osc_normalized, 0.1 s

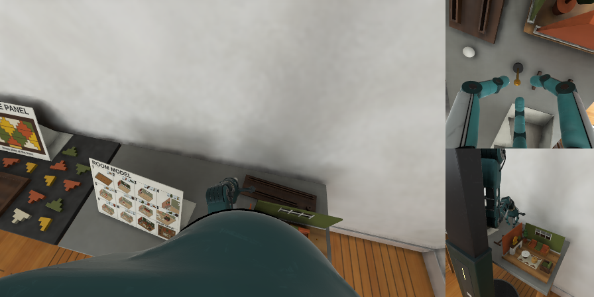R 360 63 117, 0 0 -100, -97 24 0, 44, tips 0 -30 152, 26 15 152, -26 15 152. Base. Camera 98 17 922, 54 13 -83, 24 -97 0

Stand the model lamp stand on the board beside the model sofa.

[0.005, -0.004, -0.055, 0.000, 0.000, 0.000, 0.56, 0.000, 0.031, 0.000, -0.031, -0.019, 0.000, 0.031, -0.019, 0.000, 0.000, 0.000, 0.000]
